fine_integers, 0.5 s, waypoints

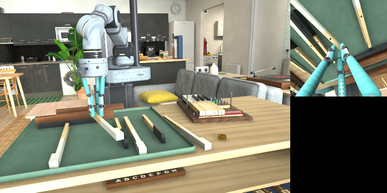R 616 -268 84, 0 -1 -100, 6 -100 1, 20. Base. Camera 1389 -418 303, -89 40 -21, 42 91 -4
61628,-26764,8387,31345,911,16,2020,0,0,0

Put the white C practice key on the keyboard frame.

61245,-16226,10888,29728,9919,-15,1072,-4,-21,-1
